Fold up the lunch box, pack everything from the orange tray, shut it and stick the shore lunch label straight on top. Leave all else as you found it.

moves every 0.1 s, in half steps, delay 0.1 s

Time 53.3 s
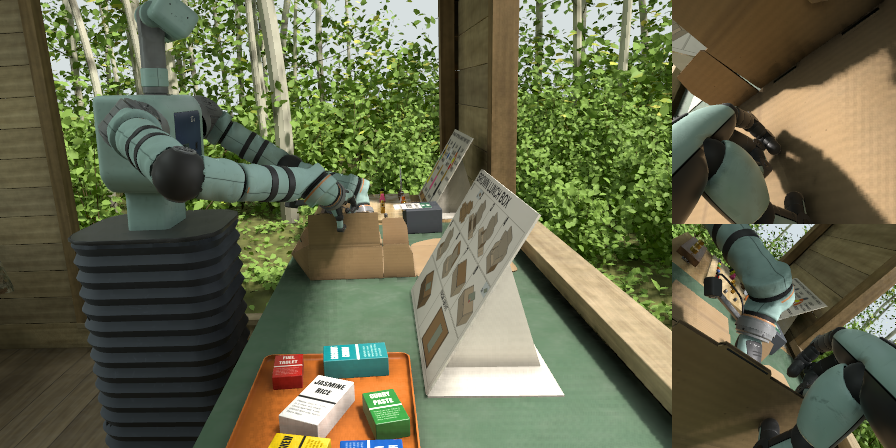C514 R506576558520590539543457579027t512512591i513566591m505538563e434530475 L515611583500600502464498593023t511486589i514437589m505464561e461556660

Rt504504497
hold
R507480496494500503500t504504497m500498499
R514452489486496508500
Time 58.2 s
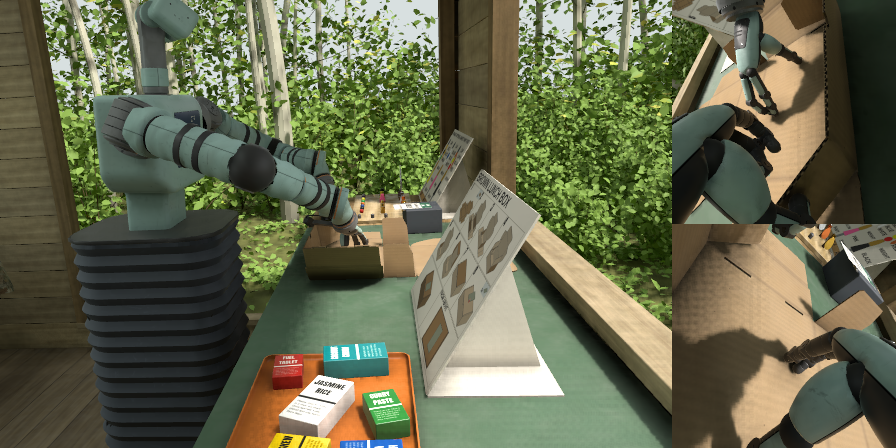C514 R507608583501600503548497588081t512488603i518589604m503588604e459533505 L493595621500600502453499588027t513488591i513433591m505464562e446545703

Rm502505502 L492494442500534500500t501499500
L480496444499534501500
Rt501503501m502505502 L470502451499528501500
L463506458500522500500
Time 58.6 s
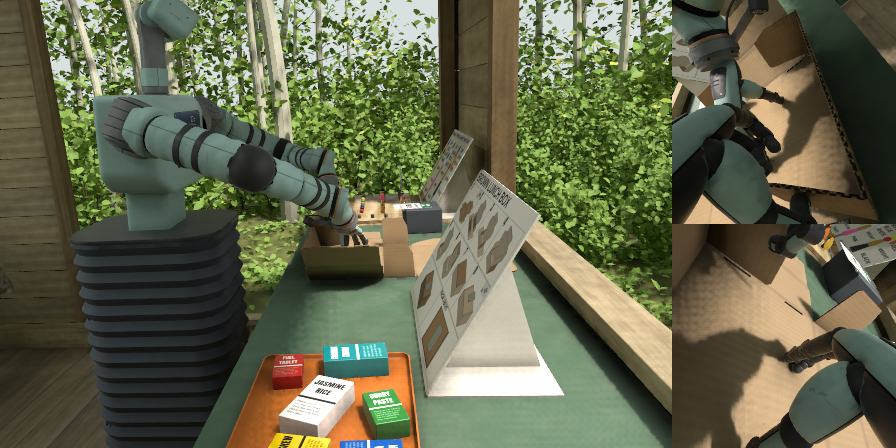C514 R507607583501600503548497588081t513489603i518589604m503588605e459533505 L491595610500600501474499597027t513488591i513433591m505464562e452546697

Rm502505501 L458510468500516500500
Rm502506501 L461512476499512501500
L475510488
Rt500503501 L490504495
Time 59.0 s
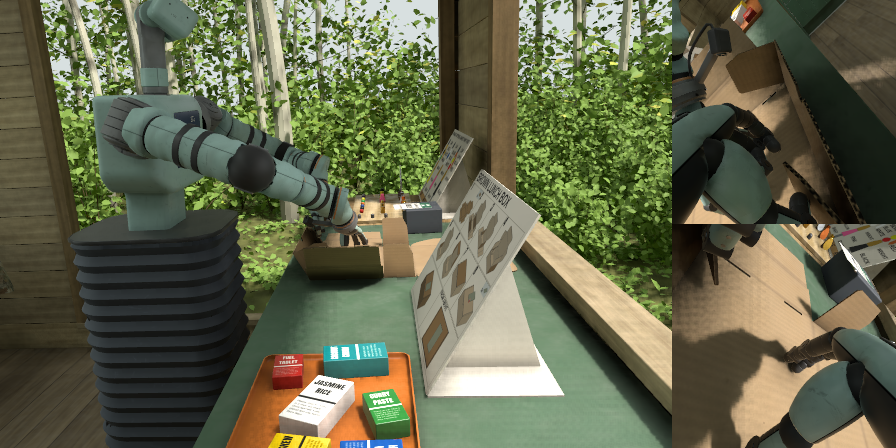C514 R507607583502600503548496588081t513489603i518589604m504589605e459533505 L482597602500600501488499599027t513488591i513433591m505464562e453549693

L499500501500500500500
Rm501506500 Lt500499499e497508500
hold
Rt500502500m501507500
